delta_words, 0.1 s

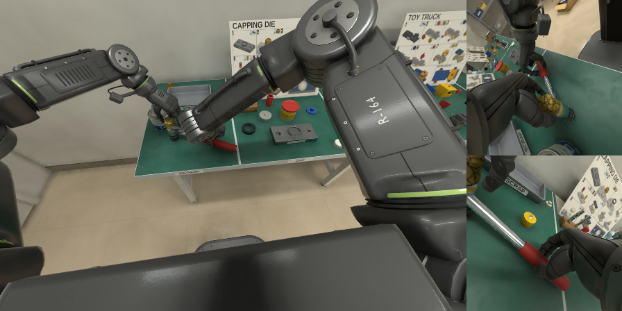R -75 457 366, 0 100 0, 27 0 96, 19, tips 13 22 104, 20 53 105, 5 53 105, -9 36 47, -18 35 43. L -218 394 399, -14 99 6, -98 -15 15, 27, tips 13 -12 105, 12 -67 106, 5 -36 63, -8 -34 55, -18 -32 50. Base. Camera 493, 0 84 55, 100 0 0

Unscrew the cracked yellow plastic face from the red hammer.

R down 3 tipaway 0 close 15t503518495i499491497m500494497r500500500l501499501 L right 0 cw 1 close 2t500497500i500503500m500500500r500500500l500500500 B500500500
